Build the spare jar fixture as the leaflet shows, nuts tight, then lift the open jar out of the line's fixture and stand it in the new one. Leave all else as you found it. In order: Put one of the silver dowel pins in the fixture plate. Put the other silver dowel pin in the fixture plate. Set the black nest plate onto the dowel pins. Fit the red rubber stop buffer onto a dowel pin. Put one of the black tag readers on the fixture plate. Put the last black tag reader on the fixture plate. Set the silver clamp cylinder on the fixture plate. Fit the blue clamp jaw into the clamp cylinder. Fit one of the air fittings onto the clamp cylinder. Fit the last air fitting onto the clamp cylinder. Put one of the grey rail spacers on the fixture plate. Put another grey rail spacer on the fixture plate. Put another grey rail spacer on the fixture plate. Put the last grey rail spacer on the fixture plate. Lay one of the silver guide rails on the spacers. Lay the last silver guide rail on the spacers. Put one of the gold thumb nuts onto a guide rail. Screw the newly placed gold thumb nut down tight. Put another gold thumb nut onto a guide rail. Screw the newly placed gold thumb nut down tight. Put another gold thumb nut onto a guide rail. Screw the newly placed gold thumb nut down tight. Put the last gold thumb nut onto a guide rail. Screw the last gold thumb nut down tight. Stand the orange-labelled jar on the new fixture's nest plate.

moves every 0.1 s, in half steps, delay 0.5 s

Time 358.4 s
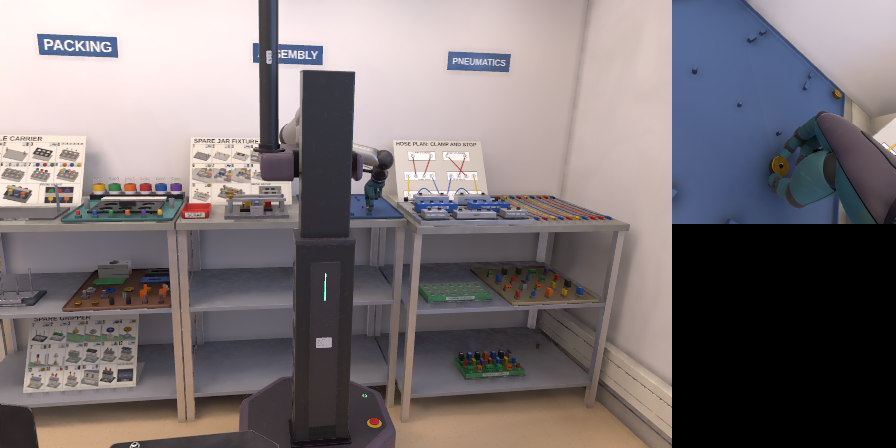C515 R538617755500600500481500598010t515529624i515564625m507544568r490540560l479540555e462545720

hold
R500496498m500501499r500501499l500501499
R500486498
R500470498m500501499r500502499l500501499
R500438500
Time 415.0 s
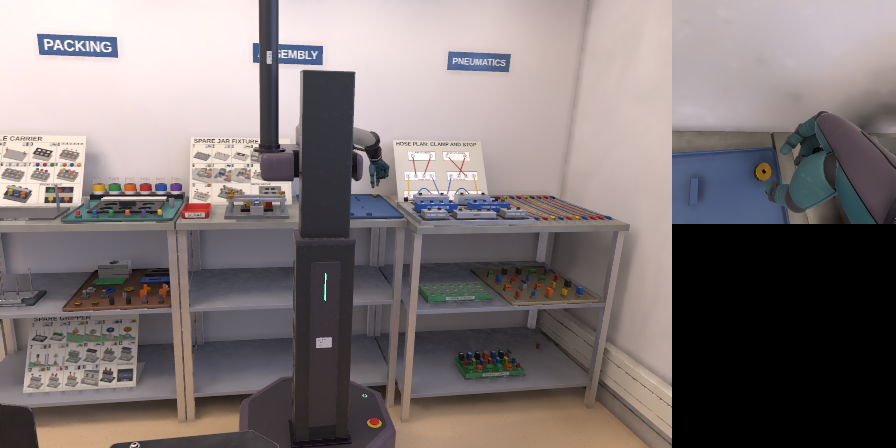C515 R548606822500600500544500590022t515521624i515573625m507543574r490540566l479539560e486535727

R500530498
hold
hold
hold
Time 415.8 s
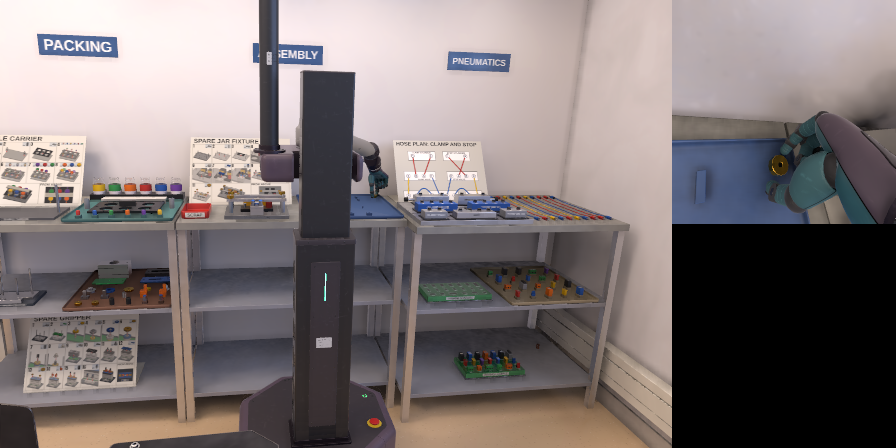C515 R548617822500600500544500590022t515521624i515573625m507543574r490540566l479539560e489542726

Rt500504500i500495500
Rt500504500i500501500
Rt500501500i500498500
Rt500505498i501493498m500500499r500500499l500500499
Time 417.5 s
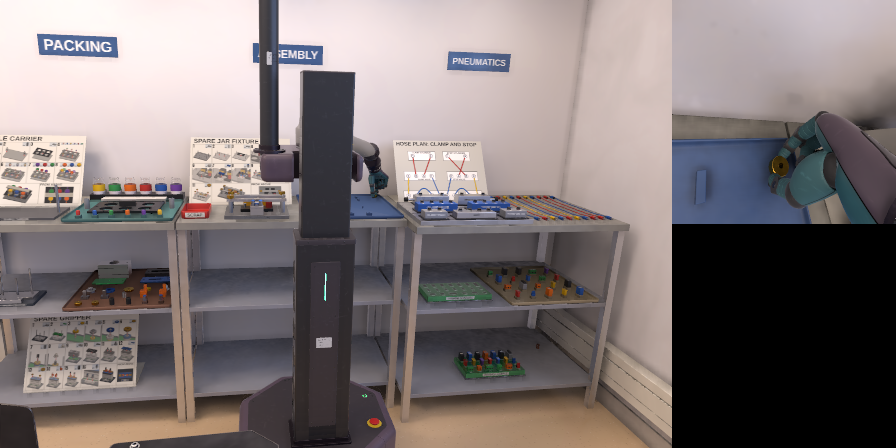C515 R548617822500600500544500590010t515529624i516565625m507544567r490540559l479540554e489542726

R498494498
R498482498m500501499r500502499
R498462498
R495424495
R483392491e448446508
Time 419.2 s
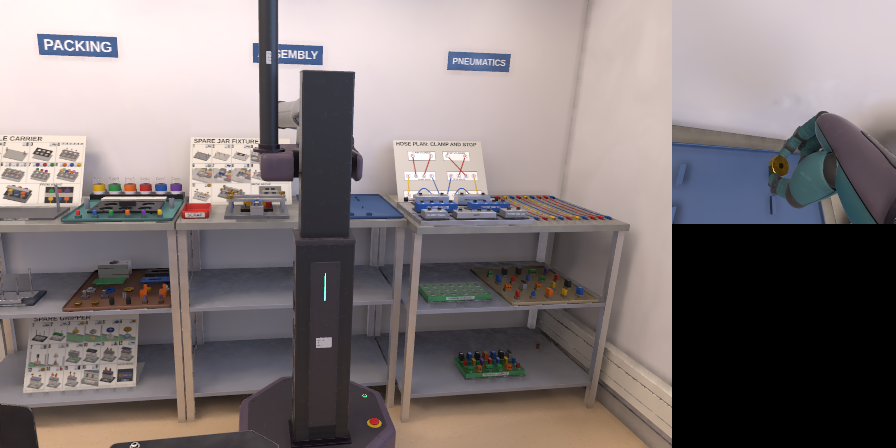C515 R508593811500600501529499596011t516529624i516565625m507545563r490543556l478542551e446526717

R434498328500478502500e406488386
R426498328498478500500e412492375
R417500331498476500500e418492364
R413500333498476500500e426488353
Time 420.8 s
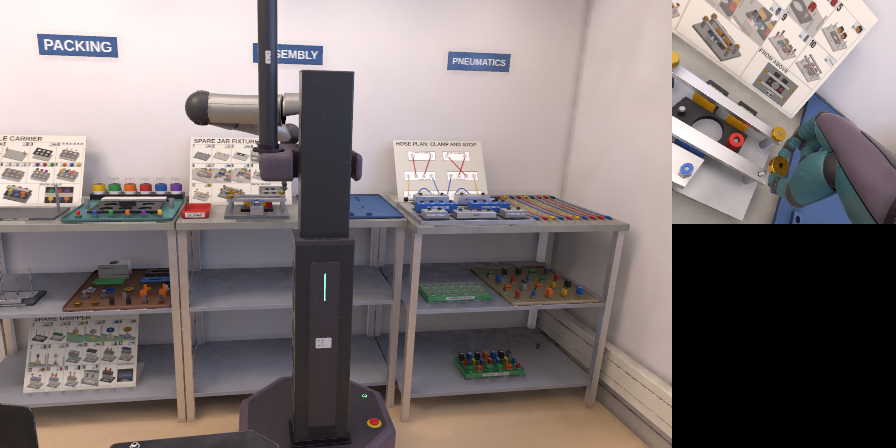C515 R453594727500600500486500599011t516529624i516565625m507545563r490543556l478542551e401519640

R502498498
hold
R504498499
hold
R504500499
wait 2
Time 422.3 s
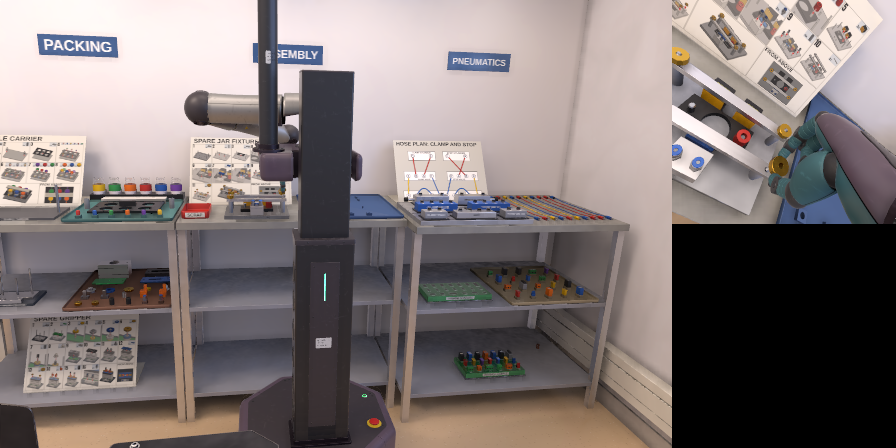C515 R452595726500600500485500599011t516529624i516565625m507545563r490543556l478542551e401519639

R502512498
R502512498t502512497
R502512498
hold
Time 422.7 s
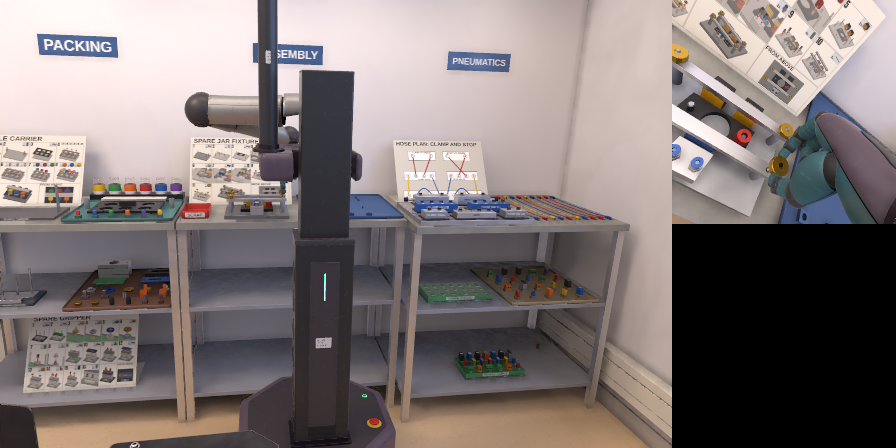C515 R452596726499600499485500599011t516529624i516565625m507545563r490543556l478542551e401521640

R502506498
hold
hold
hold
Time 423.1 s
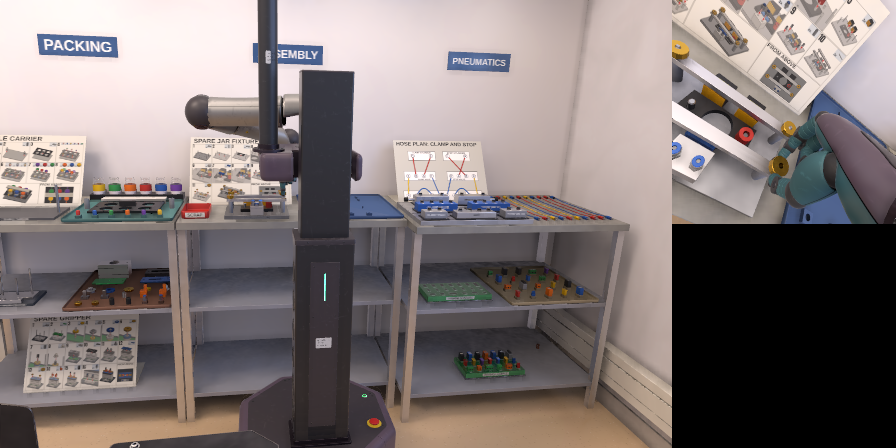C515 R452598726499600499485500599011t516529624i516565625m507545563r490543556l478542551e401523640

hold
Rt500506499i501493499
R502496498t500501500i500499500
Rt500498500i500502500
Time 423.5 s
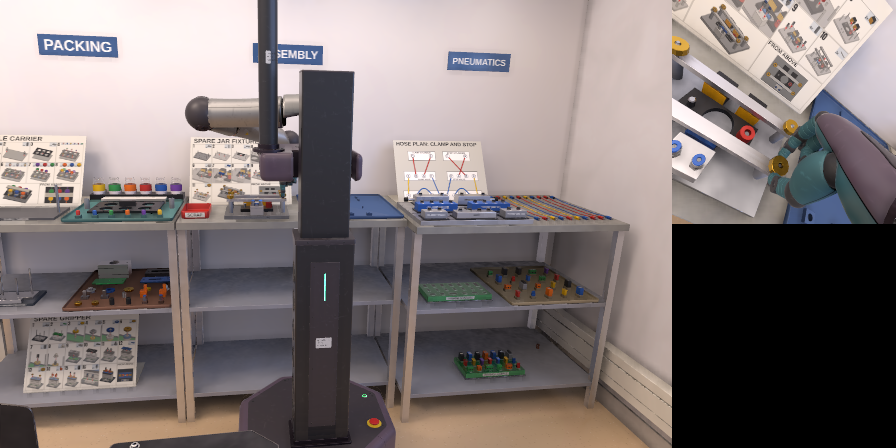C515 R453600726499600499485500599010t517530624i515565625m507545563r490543556l478542551e401523640

Rt500496500i500503500
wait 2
Rt499498500i500501500m500499505r500498504l501498502
Rt499498500m500498507r500499504l500499503
R502500500i500501500m499498507r500498507l501498506
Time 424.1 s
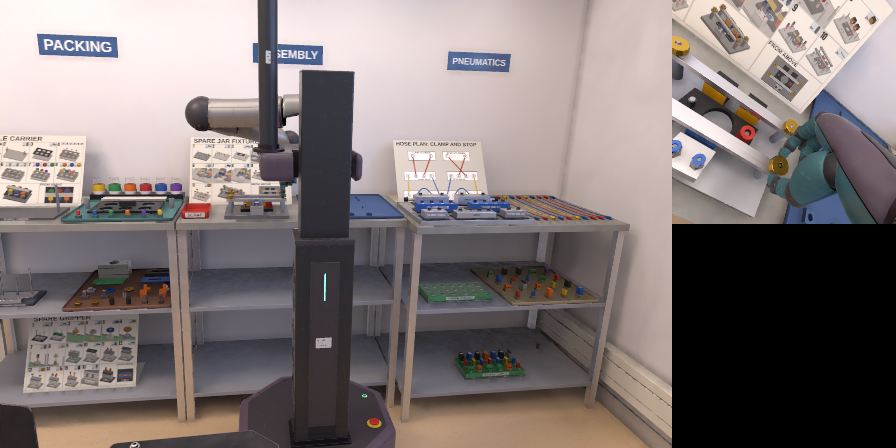C515 R452599726499600499485500599014t517527624i515568625m507545563r490543556l478542551e401523640

R502502500m499500506l500499504
R508504511502498498500m500500505r500500503l500500503
R523504534m500500502r500500502l500500502
R524504540m500500502r500500502
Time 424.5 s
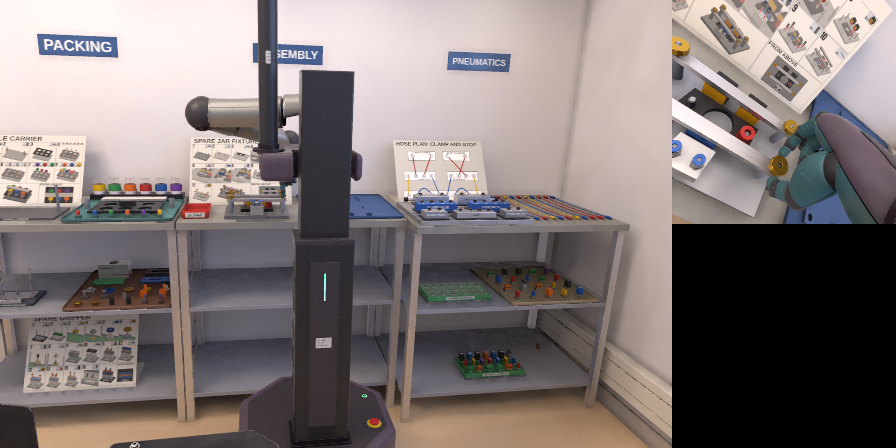C515 R452599726499600499485500599017t516524624i515569625m507544567r490541559l478540553e401523640

R501502522e501508516
R471500502t500503500r500500501l501500501e500492476
R444500493t501506500e498474451
R443500479l500500501e499472439
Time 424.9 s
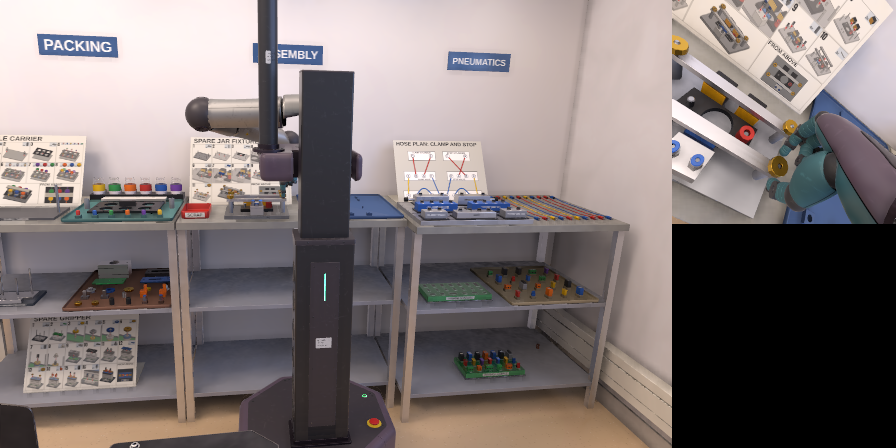C515 R453600728500600500485500599018t516523624i515570626m506543573r490541564l478540558e401525642

R464500446t508510499e502480419
R500500433t508513499e503496428
R536498453t502504499e501516470
R555498482t499499500e501530520
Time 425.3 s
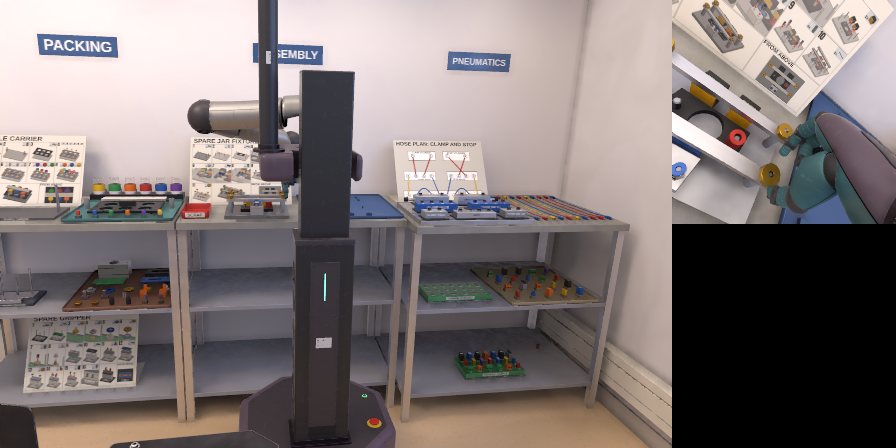C515 R452600730501600500485500599025t508516625i515570626m506543574r490541565l479539559e401525643

R567498500t498497500e499536548
R566500518e502536567
R541500551498502500500i498491498e502520579
R500500565i500492498e501504559
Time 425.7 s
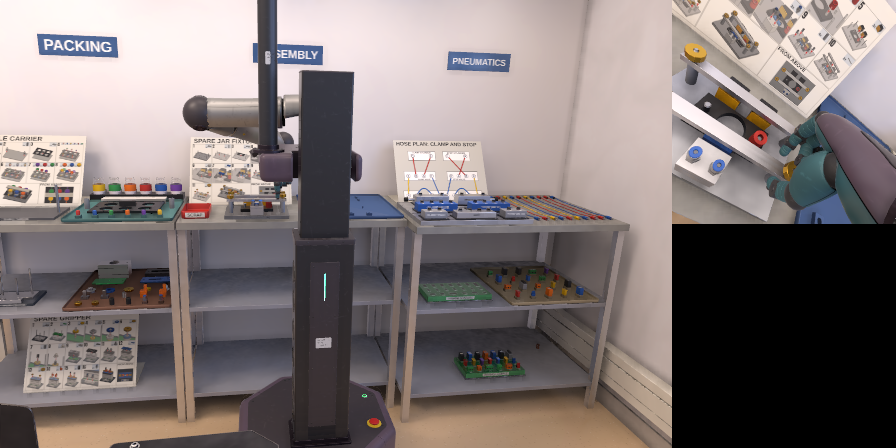C515 R449600723500600501485499599015t517527624i515570626m506543574r490541566l478539560e401523633

R469500544i500498500
R451498513i500501501
R438498496
R441498479
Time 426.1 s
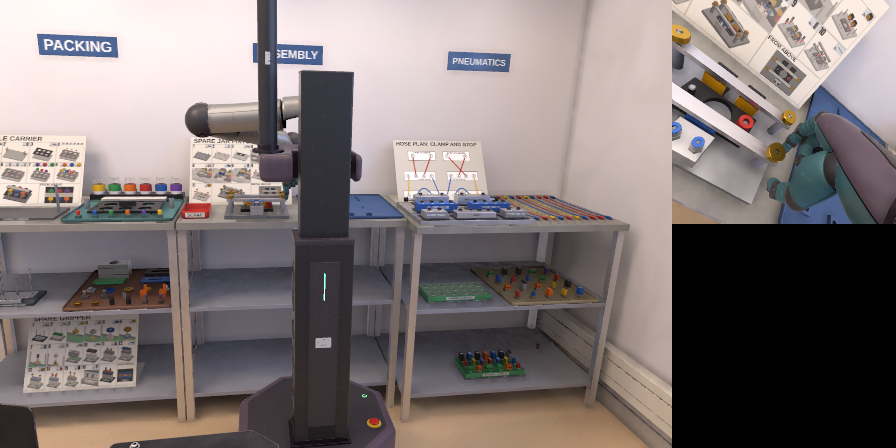C515 R458600725500600500485500599018t515524624i515571625m506543574r490541566l478539560e401529642

R464498446t509506501
R500498433t509511500
R536500453t502504500
R555498484t499500500
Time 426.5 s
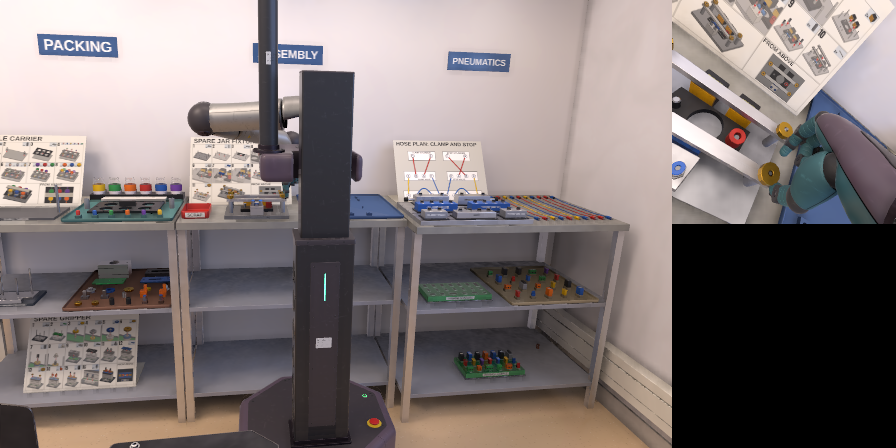C515 R452600730501600500485500599024t507518624i515571626m506543574r490541566l478539560e401526642

R567500500
R566500518
R541500551i499490499e502526575
R500498565i500491499e501506557
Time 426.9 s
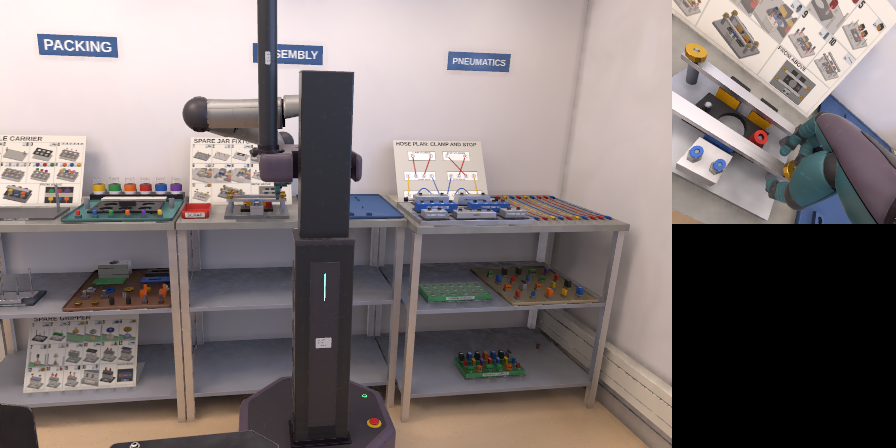C515 R449600722500600500485500599017t517525625i515571626m506543574r490541566l478539560e401524632

R471500544i500498500
R451500513i500501500
R438498498
R440498481
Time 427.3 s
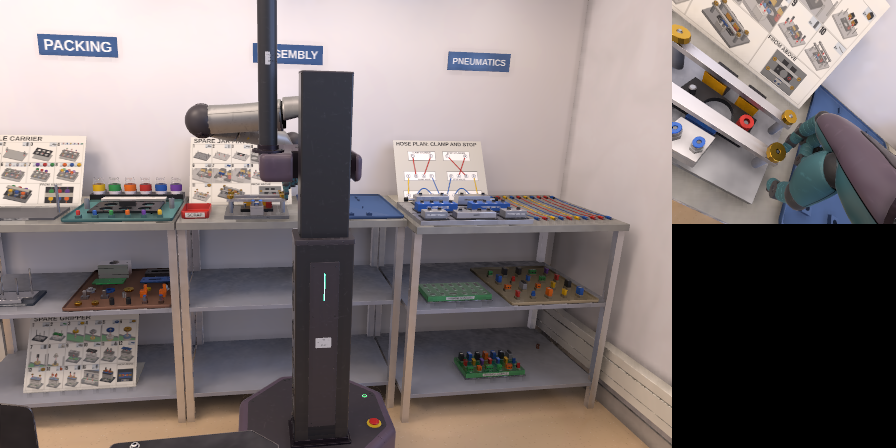C515 R457600725500600500485500599019t515524625i515571626m506543574r490541566l478539560e401529642

R464498446t509507500
R502498434t508511499
R536498453t502504499
R555498484t499500500
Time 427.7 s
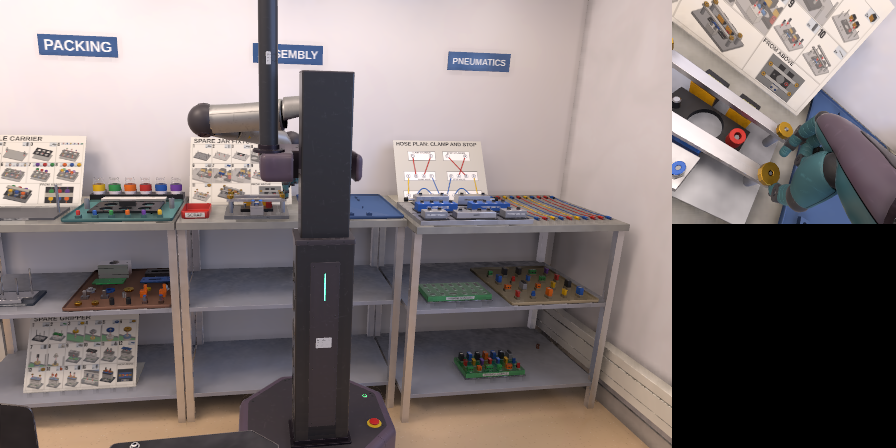C515 R452600730501600500485501599024t508518625i515570626m506543574r490541566l478539560e401527642

R567500500e501544547
R566500518
R541500551i499491499
R502498565i500491499
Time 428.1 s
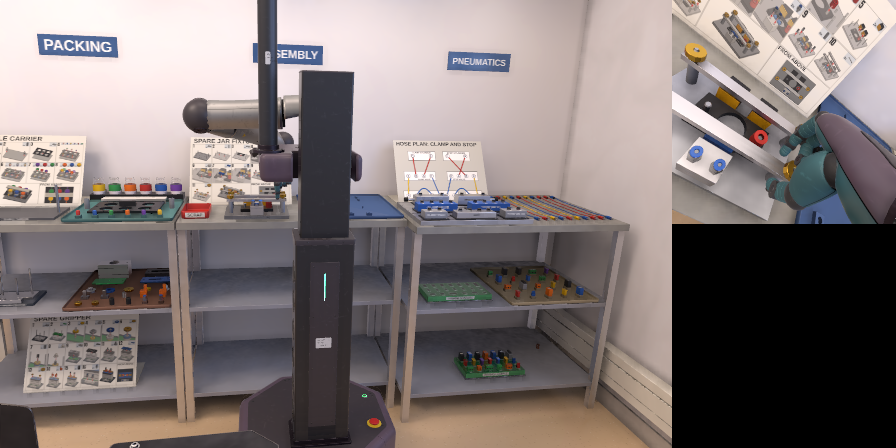C515 R449600723500600500485500599017t517525624i515570626m506543574r490541566l478539560e401525632

R469500544i500498500
R451500513
R438498496i500501500
R441498479i500501500
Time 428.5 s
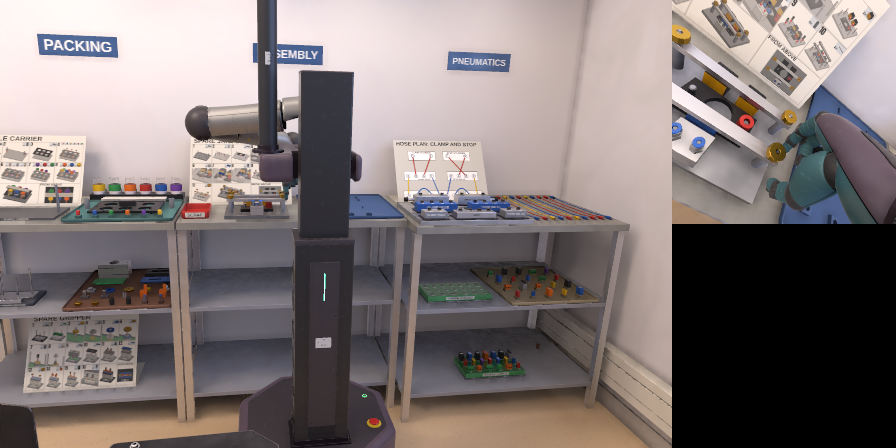C515 R457600725500600500485500599019t515524625i515572626m506543574r490541566l478539560e402531641

R464498446t509506500
R502498434t509510499e505502426
R535498455t502503499
R555498484t499500500
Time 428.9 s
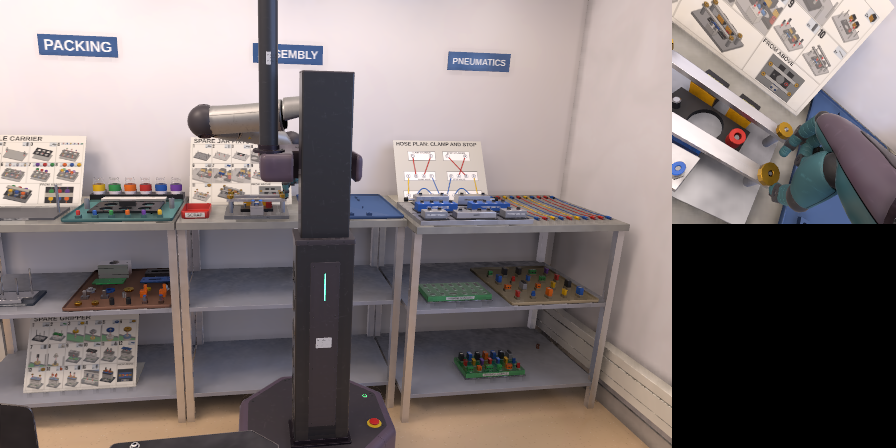C515 R452600730501600500485500599023t507518625i515570626m506543574r490541566l478539560e401528642

R567500500
R566500518
R541500551i498491499
R500498565i500491499
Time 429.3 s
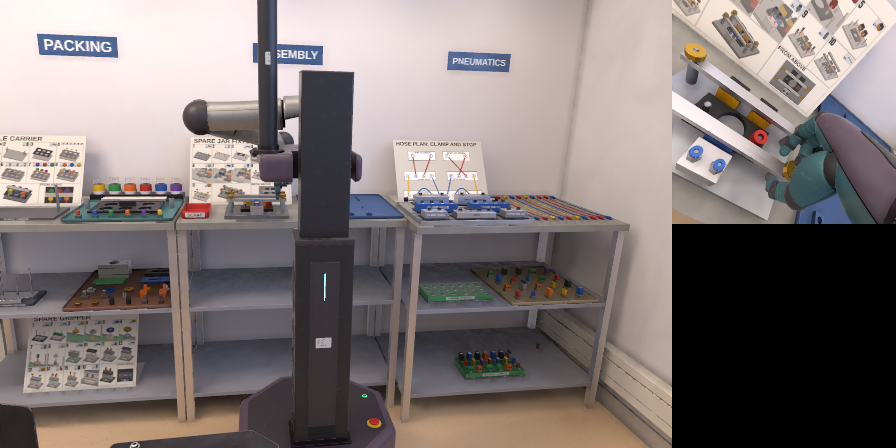C515 R449600722500600500485500599017t517525624i515570626m506543574r490541566l478539560e402527631

R471500544i500498500
R451500515
R438498498i500501500
R441498479e499476431
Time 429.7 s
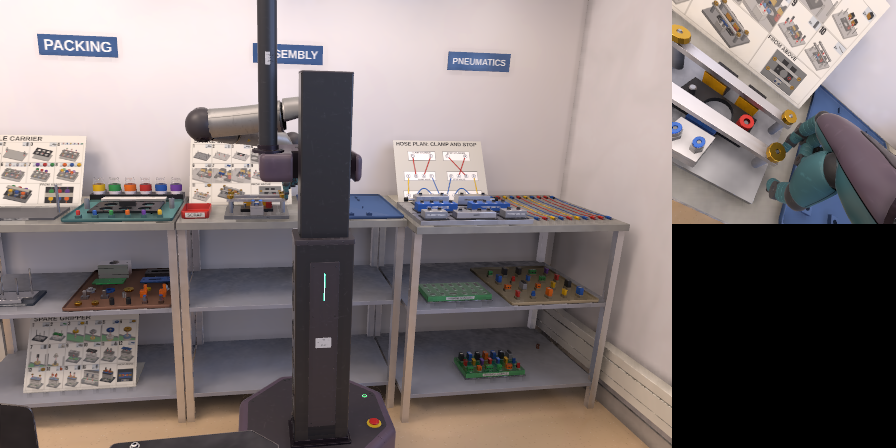C515 R457600725500600500485500599019t515523625i515572626m506543574r490541566l478539560e402532641

R464498446t509507500
R502498434t508511499
R536500453t502504500
R555500484t499500500
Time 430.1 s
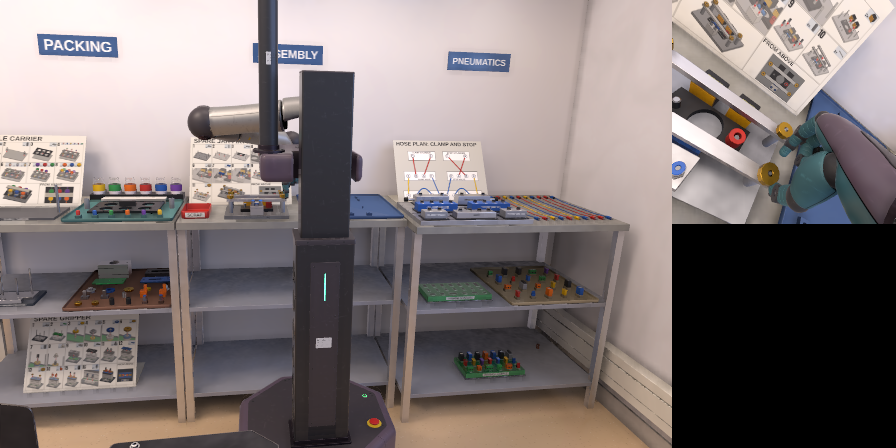C515 R452600730501600500485500599024t508517625i515570626m506543574r490541566l478539560e401529641

R567500500
R566500518e499520573
R541500551i499491499e499506585
R500498565i500491499e500490567
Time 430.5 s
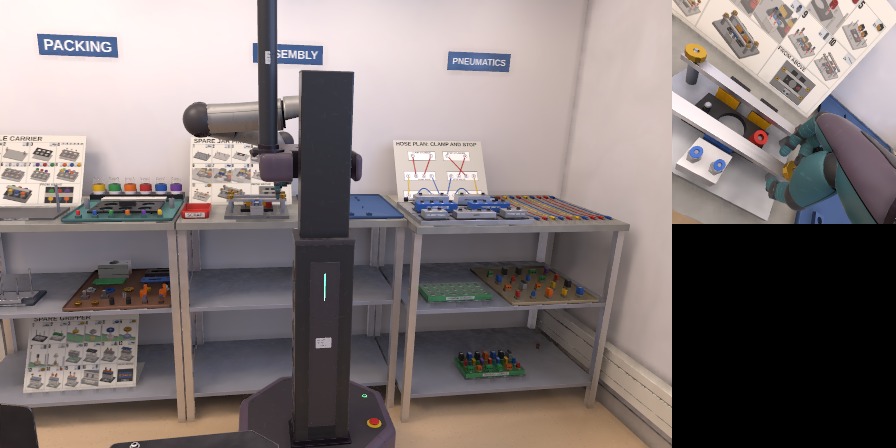C515 R449600722500600500485500599017t517525624i515570626m506543574r490541566l478539560e402528631

R471498544i500498500e497480518
R451498515e496472473
R438498498i500501500e496468449
R441498479i500501500e498470435
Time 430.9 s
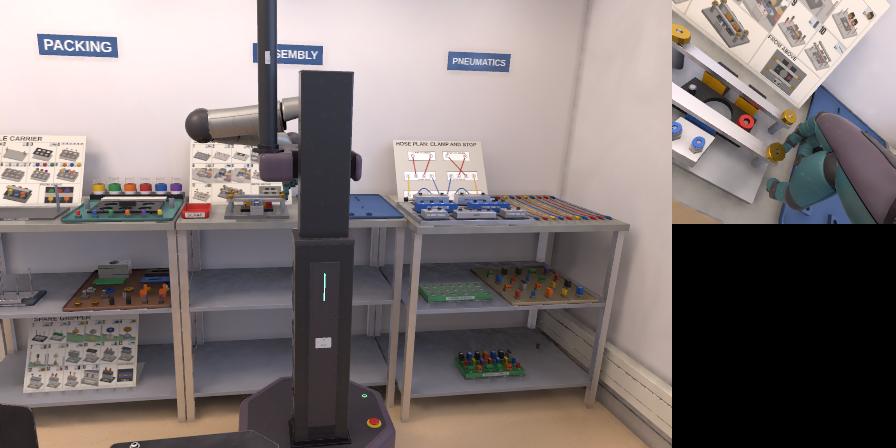C515 R457600725500600500485500599019t515524625i515572626m506543574r490541566l478539560e402532641

R464498446t510507500e502476419
R500498433t509511499
R536498453t503504500
R555500484t499500500
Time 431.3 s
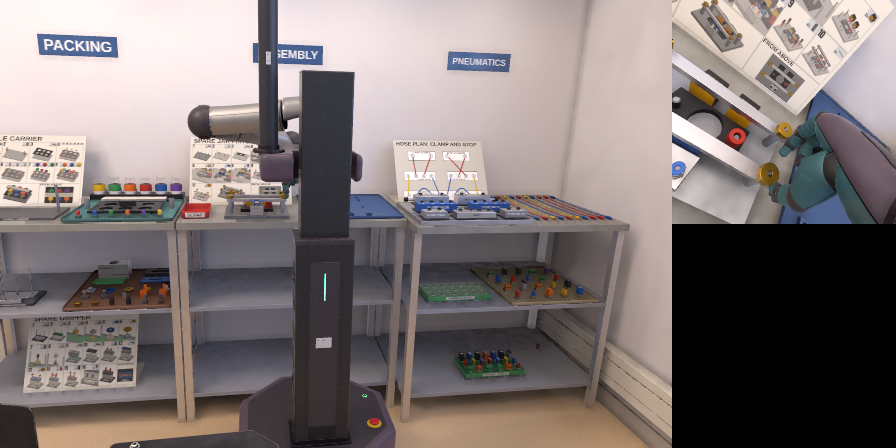C515 R452600730501600500485500599024t507518624i515570626m506543574r490541566l478539560e401528641

R567500500
R571500501
R554500494t499499500i499491499
Ri499490498
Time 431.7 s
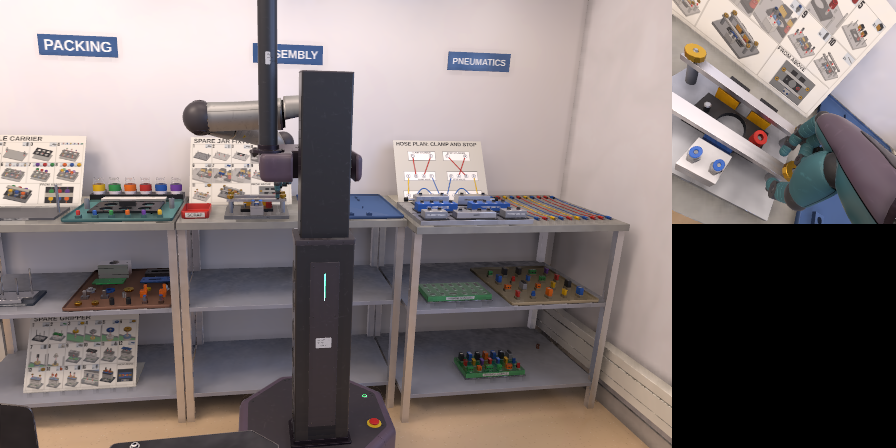C515 R449600722500600500485500599017t517525624i515570626m506543574r490541566l478539560e402526631

Ri500497499
R504500499i500501500
hold
hold
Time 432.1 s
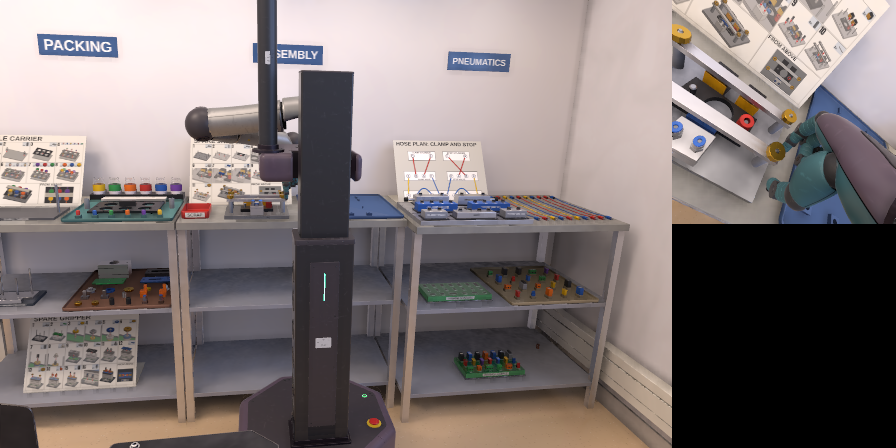C515 R458600723500600500485500599019t516524624i515572626m506543574r490541566l478539560e402532639

hold
hold
R502500500
hold
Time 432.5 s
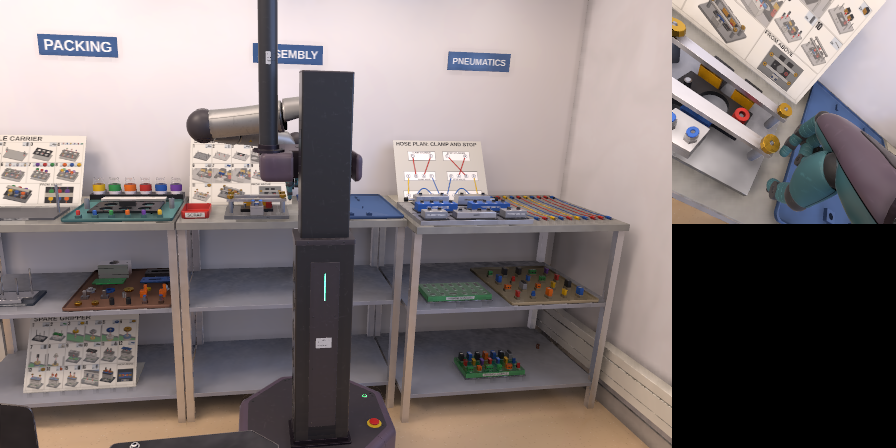C515 R459600722500600500485500599018t515523624i515570625m506543574r490541566l478539560e402532639

hold
R494500540
R481500572
R466498563
R455498527e497480483
R443498501e496476451
R435498490e497474439
R454498460t508504500
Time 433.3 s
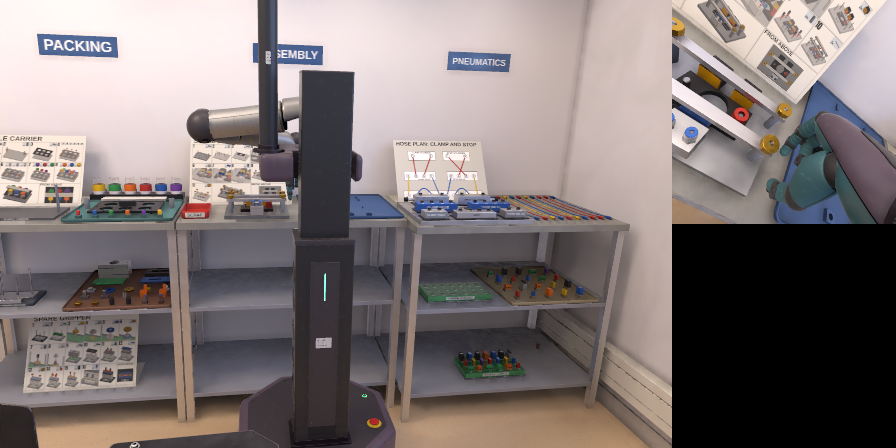C515 R458601725500600500485500599018t515523624i515570625m506543574r490541566l478539560e402532643

R484498433t511511500
R523498441
R549498473t500502500
R563498496t498499500
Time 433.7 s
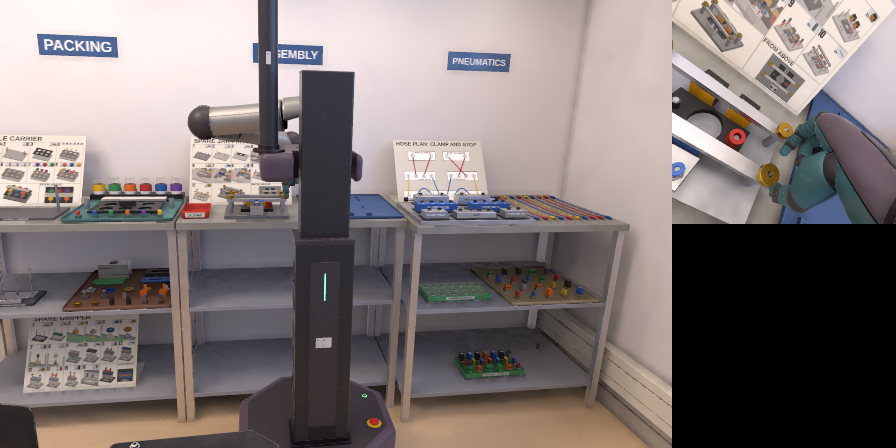C515 R452601730501600500485500599025t507517624i515570625m506543574r490541566l478539560e401529640

R569500509i499498500
R551500536i499493499
R516500565i500490499e501514571
R479500555i500497500e499496532
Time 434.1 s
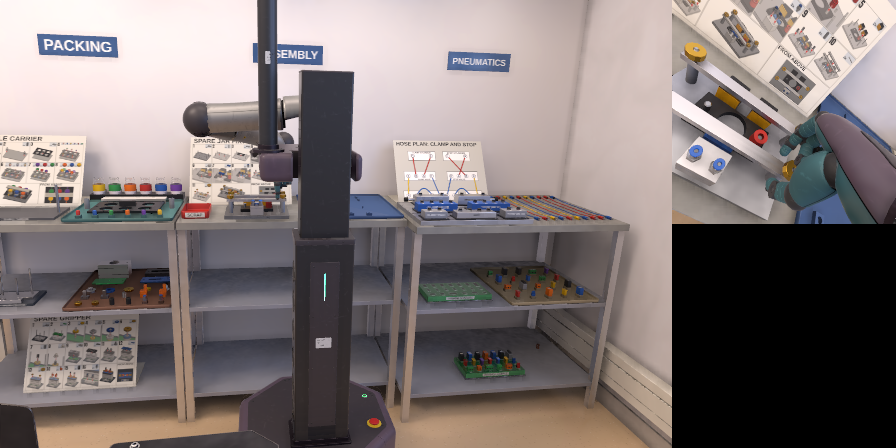C515 R449600723500600500485500599017t517525625i515571625m506543574r490541566l478539560e402528632

R458500524e500486488
R443498501i500501500
R437498490
R454498460t508504500
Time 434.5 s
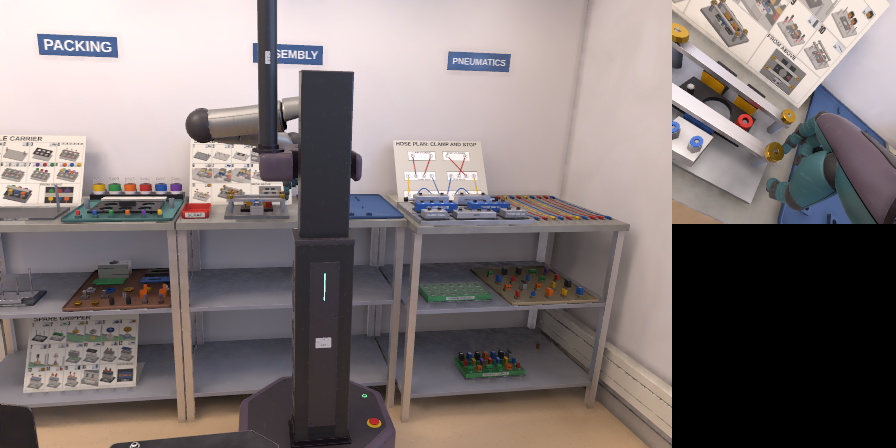C515 R458600726500600500485500599018t515524625i515571625m506543574r490541566l478539560e402533642

R484498433t511510500
R523500441t506508499
R547498473t500502500
R561500495t498499500
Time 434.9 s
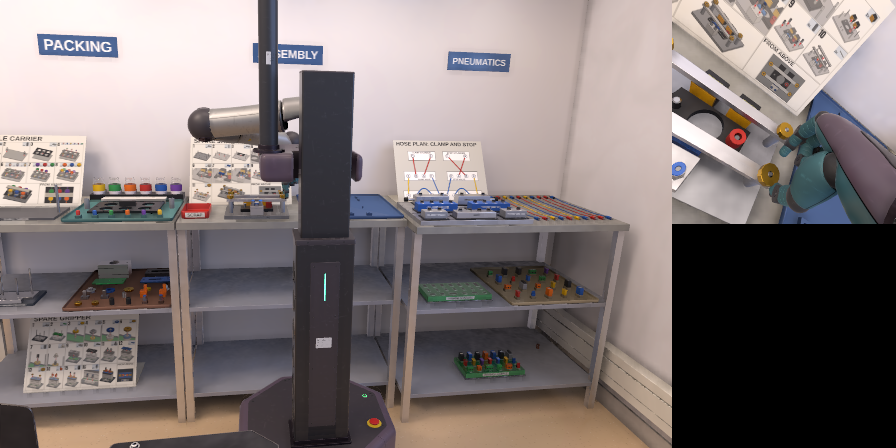C515 R452601730501600500485500599024t507517624i515570625m506543574r490541566l478539560e402530640

R569500509e500528565
R553500537i499493499e500516579
R518500566i499490499
R481498556i500497500
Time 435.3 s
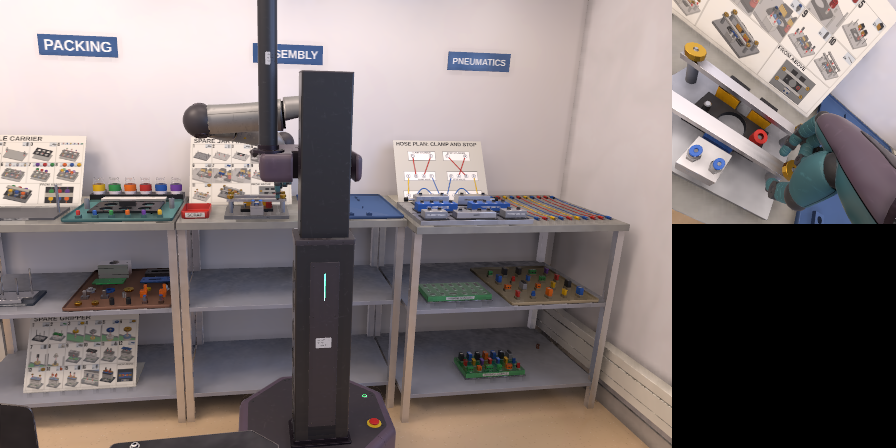C515 R449600723500600500485500599017t518525624i515571625m506543574r490541566l478539560e402529631

R458498526
R443498501i500501500
R435498490
R454498460t508505500
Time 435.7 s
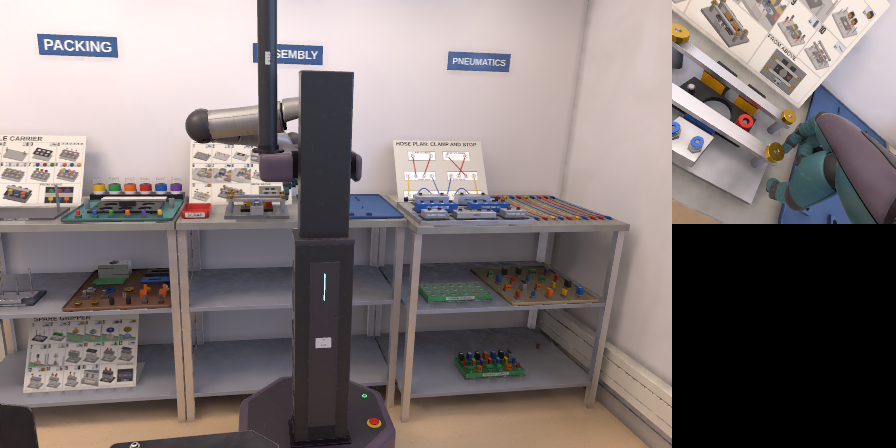C515 R457600726500600500485500599019t515523624i515571625m506543574r490541566l478539560e402532643

R484498433t510511500
R523500441
R549500473t500501500
R563498498
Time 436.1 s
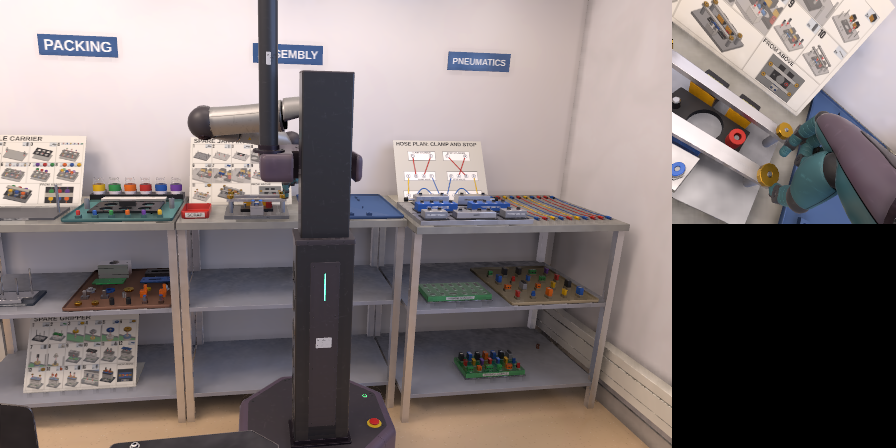C515 R452601730501600500485500599025t507517624i515570625m506543574r490541566l478539560e401528640

R571500509e501546557
R551500536t499499500i499493499
R516500565i500491499
R479498555i500497500
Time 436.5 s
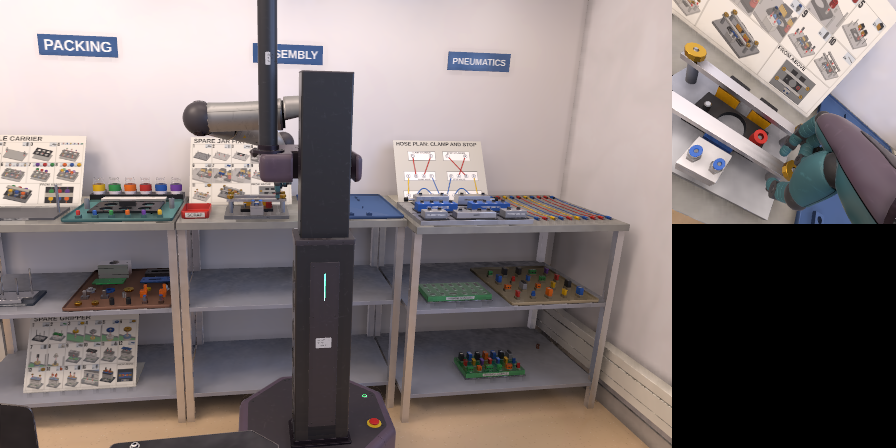C515 R449600723500600500485500599017t517525624i515571625m506543574r490541566l478539560e402527632

R458498524i500499500
R443498501i500501500
R435498490
R454498460t508504500
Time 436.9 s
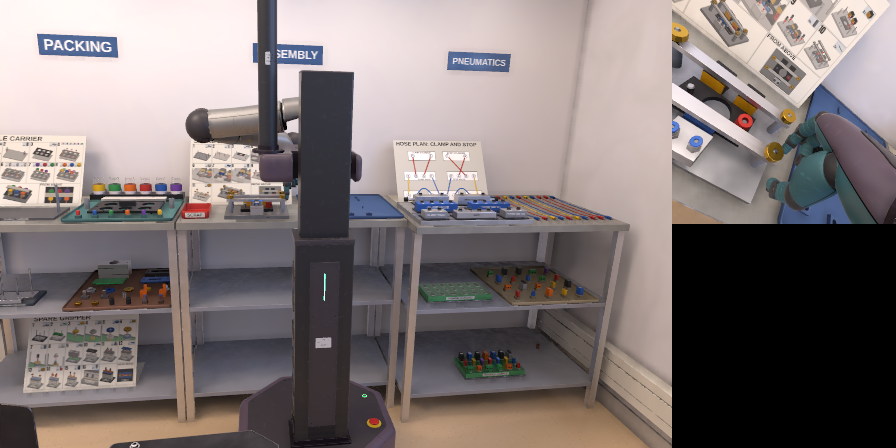C515 R458600726500600500485500599018t516524625i515571625m506543574r490541566l478539560e402533642

R484500433t511511499
R523500441e506512450
R549498473t500502500
R563498496t498499500
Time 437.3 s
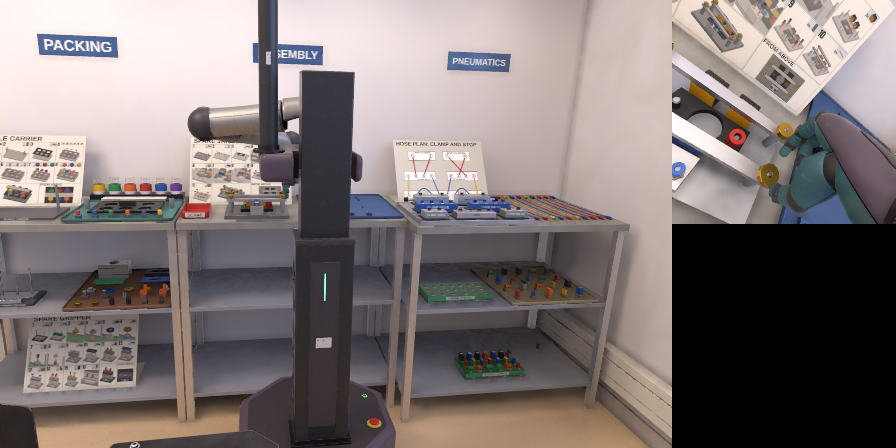C515 R452600730501600500485500599024t507517624i515570625m506543574r490541566l478539560e401529640

R569500509e498524564
R553500537t499499500i499493499e497508581
R516500565i499490499e500498579
R479498555i500497500e498486536
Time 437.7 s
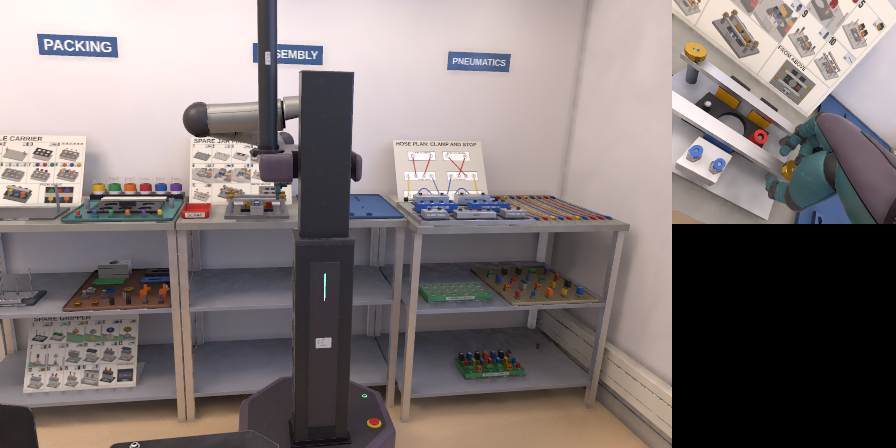C515 R449600723500600500485500599017t517525624i515571625m506543574r490541566l478539560e402529631

R458500526
R443498501i500501500
R435498490
R454498460t508505500
